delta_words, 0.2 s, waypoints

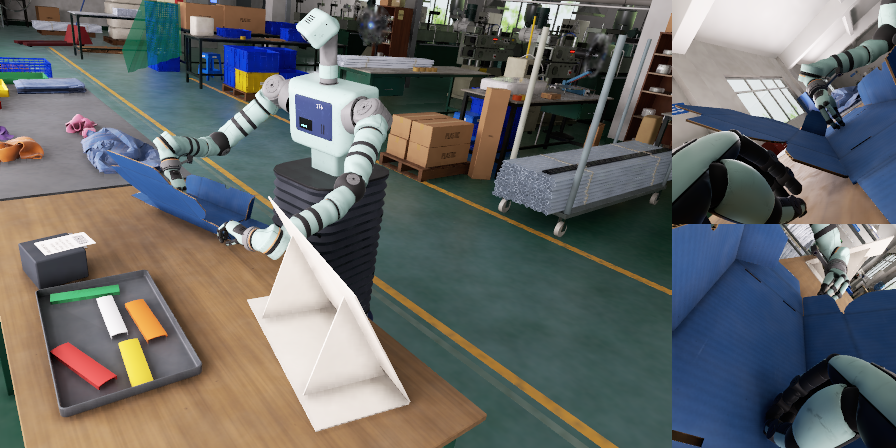R -456 649 1511, -2 100 -2, 53 0 -85, 0, tips 13 34 102, 18 42 103, 3 45 103. L -248 634 1248, -46 76 46, 72 63 -30, 2, tips 13 -32 105, 18 -47 105, 4 -47 105. Base. Camera 1462, 4 40 91, 100 -10 0

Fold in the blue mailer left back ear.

R down 6 tipaway 0t500501500i500502501m500501501 L left 15 down 4 near 1 tipaway 3 ccw 2 tipright 4 open 1t500500500i500500500m499500500 B500500500
